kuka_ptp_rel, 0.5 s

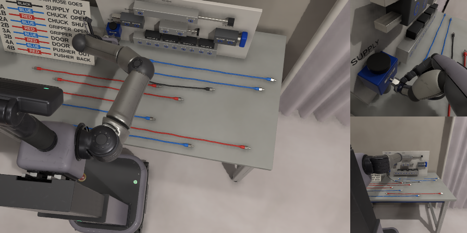R joints 88 23 74 90 53 95 0, 573 -71 892, 58 11 -81, -7 -98 -18, 2, tips 16 26 105, 14 44 105, 5 38 52, -8 36 47. Torso joints 772. Base. Camera -178 -425 2281, 30 4 -95, 9 -100 -2

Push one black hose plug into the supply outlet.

PTP_REL {A1 -0.04, A2 -0.29, A3 -0.05, A4 -1.40, A5 0.01, A6 -0.72, A7 -0.86}
GRIP(0.0)
